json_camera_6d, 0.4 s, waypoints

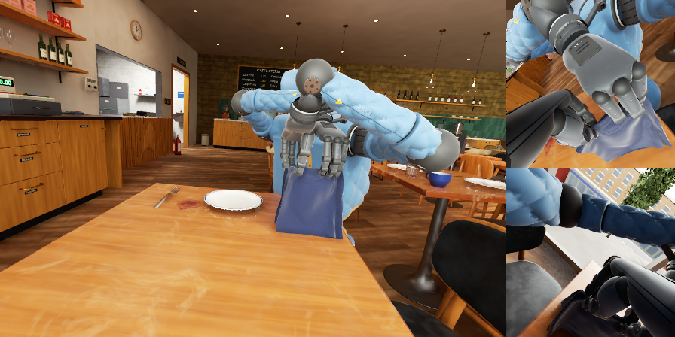R 205 8 599, -4 100 6, 13 6 -99, 0, tips 16 36 124, 24 50 125, 6 50 125, -13 48 121. L 114 1 590, -4 99 15, 12 15 -98, 0, tips 16 -40 124, 24 -54 125, 6 -53 125, -13 -47 121. Camera 279, 7 -97 -21
{"right": {"position": [0.205, 0.008, 0.599], "rotation": [0.991, 0.036, 0.128, 0.126, 0.063, -0.990], "gripper": 0.000, "thumb": [0.016, 0.036, 0.124], "index": [0.024, 0.050, 0.125], "middle": [0.006, 0.050, 0.125], "ring": [-0.013, 0.048, 0.121]}, "left": {"position": [0.114, 0.001, 0.590], "rotation": [0.991, 0.026, 0.128, 0.122, 0.151, -0.981], "gripper": 0.000, "thumb": [0.016, -0.040, 0.124], "index": [0.024, -0.054, 0.125], "middle": [0.006, -0.053, 0.125], "ring": [-0.013, -0.047, 0.121]}}

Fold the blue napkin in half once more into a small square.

{"right": {"position": [0.217, -0.002, 0.577], "rotation": [0.933, -0.045, 0.358, 0.356, -0.050, -0.933], "gripper": 0.000, "thumb": [0.020, 0.064, 0.111], "index": [0.023, 0.033, 0.117], "middle": [0.006, 0.040, 0.120], "ring": [-0.013, 0.048, 0.121]}, "left": {"position": [0.138, -0.004, 0.546], "rotation": [0.933, -0.044, 0.358, 0.360, 0.064, -0.931], "gripper": 0.000, "thumb": [0.020, -0.068, 0.111], "index": [0.023, -0.037, 0.117], "middle": [0.006, -0.042, 0.120], "ring": [-0.012, -0.047, 0.121]}}
